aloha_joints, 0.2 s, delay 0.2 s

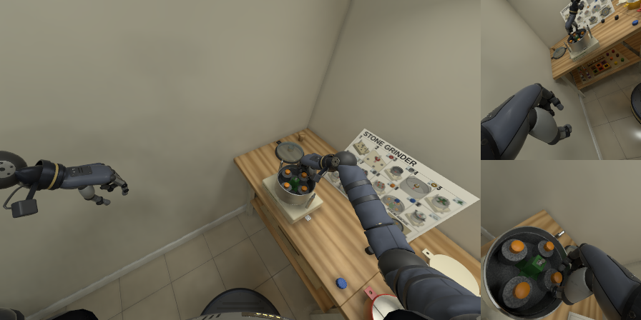R joints 24 27 -14 79 44 -60 -32, 610 -284 148, 9 -8 -99, 83 56 3, 17, tips 15 24 124, 15 69 125, 6 44 74, -10 40 66, -21 39 60. L joints 42 99 -57 121 112 -42 -39, 389 360 332, 0 -1 -100, -64 76 -1, 19, tips 15 -23 124, 15 -71 125, 6 -43 74, -10 -41 66, -21 -39 60. Torso joints 880. Base. Head 0 49. Camera 128 0 789, 66 0 -75, 0 -100 0
[0.734, 1.731, -1.002, 2.105, 1.960, -0.733, -0.687, 0.19, 0.015, -0.023, 0.124, 0.015, -0.071, 0.125, 0.006, -0.043, 0.074, -0.010, -0.041, 0.066, -0.021, -0.039, 0.060, 0.411, 0.471, -0.244, 1.386, 0.762, -1.054, -0.552, 0.18, 0.015, 0.024, 0.124, 0.015, 0.069, 0.125, 0.006, 0.044, 0.074, -0.010, 0.040, 0.066, -0.021, 0.039, 0.060, 0.880, 0.000, 0.000, 0.000, 0.001, 0.850]

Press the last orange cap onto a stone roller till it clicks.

[0.734, 1.731, -1.002, 2.105, 1.961, -0.732, -0.687, 0.19, 0.015, -0.023, 0.124, 0.015, -0.070, 0.125, 0.006, -0.044, 0.074, -0.010, -0.041, 0.066, -0.021, -0.039, 0.060, 0.467, 0.475, -0.231, 1.329, 0.844, -1.134, -0.561, 0.17, 0.015, 0.024, 0.124, 0.015, 0.070, 0.126, 0.006, 0.043, 0.074, -0.010, 0.040, 0.065, -0.021, 0.039, 0.060, 0.880, 0.000, 0.000, 0.000, -0.001, 0.848]
